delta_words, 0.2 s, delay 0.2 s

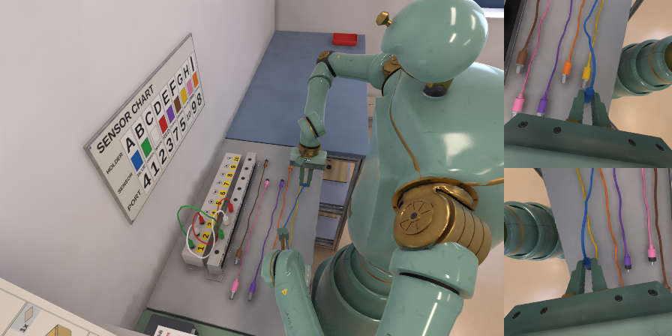R 145 774 674, -4 98 -20, -97 0 24, 12. L 58 774 355, 9 92 39, 97 0 -23, 14. Base. Camera 836, -3 72 70, 100 5 0

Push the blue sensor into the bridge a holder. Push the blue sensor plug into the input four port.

R left 26 up 16 near 15 tipnear 15 cw 1 tipleft 4 close 12 L left 15 up 16 away 16 tipaway 14 ccw 5 tipright 3 close 14
